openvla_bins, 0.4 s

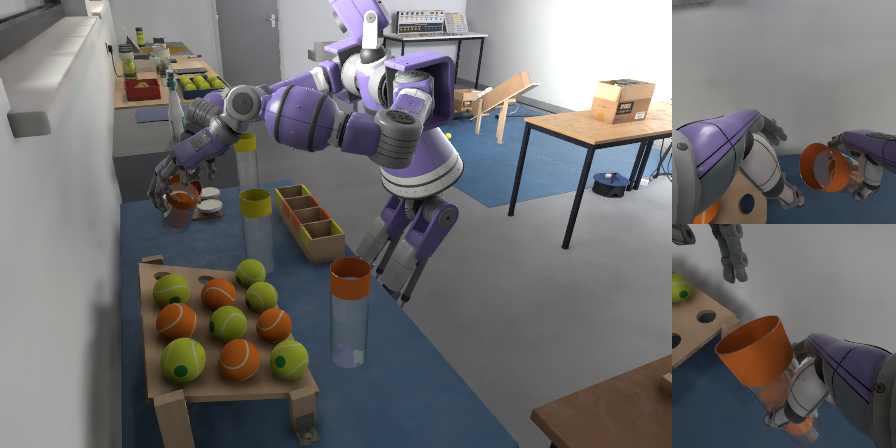R -381 -52 1130, 8 94 34, -85 24 -47, 68, tips 15 4 124, 24 87 125, 6 87 125, -10 43 56. L -313 -95 993, -27 62 74, 81 -28 52, 78, tips 14 0 125, 24 -93 126, 7 -93 126, -10 -40 66. Base. Camera 668, 0 -89 -46

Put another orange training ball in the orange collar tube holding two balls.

128 128 128 128 128 128 140 128 128 128 128 128 128 128 128 128 128 128 128 151 163 90 109 103 86 208 128 128 128 128 128 128 128 128 128 128 128 128 128 128 128
